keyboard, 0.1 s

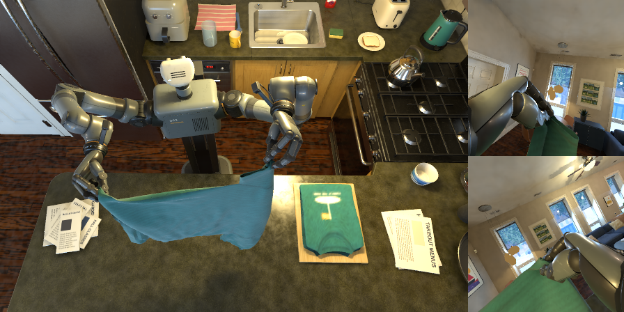R -366 729 255, 63 26 -74, -66 -33 -68, 0, tips 16 42 123, 24 49 125, 6 46 124, -14 43 56. L 83 644 318, -48 41 -78, -57 53 63, 0, tips 9 -41 122, 23 -42 122, 6 -59 125, -13 -50 119. Base. Camera 1459, -1 89 46, 100 1 0

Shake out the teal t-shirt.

R> r3 s1 L> d1 r4 s1
